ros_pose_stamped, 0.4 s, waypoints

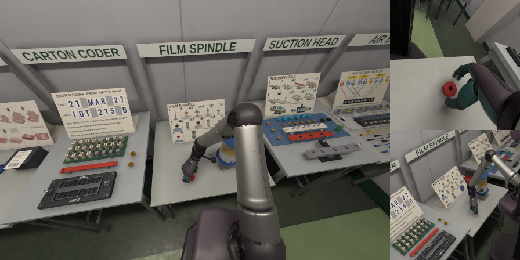R 331 265 40, 0 0 -100, -90 44 0, 59, tips 15 10 124, 23 84 125, 6 84 126, -10 40 66, -21 40 60. Base. Head 13 48. Camera 19 172 826, 65 15 -74, 22 -98 0
pose: {position: {x: 0.3307, y: 0.2649, z: 0.0401}, orientation: {x: 0.531, y: -0.847, z: 0.000, w: 0.002}}
gripper: {position: 0.0593}
thumb: {thumb_x: 0.0152, thumb_y: 0.0099, thumb_z: 0.1241}
index: {index_x: 0.0234, index_y: 0.0842, index_z: 0.1255}
middle: {middle_x: 0.0064, middle_y: 0.0841, middle_z: 0.1255}
ring: {ring_x: -0.0099, ring_y: 0.0397, ring_z: 0.0658}
little: {little_x: -0.0210, little_y: 0.0395, little_z: 0.0597}
base: {forward: 0.0000, left: 0.0000, turn_left: 0.000}
head: {pan: 0.224, tilt: 0.838}

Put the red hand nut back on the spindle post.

pose: {position: {x: 0.3312, y: 0.2646, z: 0.0194}, orientation: {x: 0.532, y: -0.847, z: 0.000, w: 0.002}}
gripper: {position: 0.0590}
thumb: {thumb_x: 0.0151, thumb_y: 0.0099, thumb_z: 0.1241}
index: {index_x: 0.0234, index_y: 0.0833, index_z: 0.1255}
middle: {middle_x: 0.0064, middle_y: 0.0837, middle_z: 0.1255}
ring: {ring_x: -0.0099, ring_y: 0.0397, ring_z: 0.0654}
little: {little_x: -0.0215, little_y: 0.0395, little_z: 0.0589}
base: {forward: 0.0000, left: 0.0001, turn_left: 0.000}
head: {pan: 0.222, tilt: 0.838}
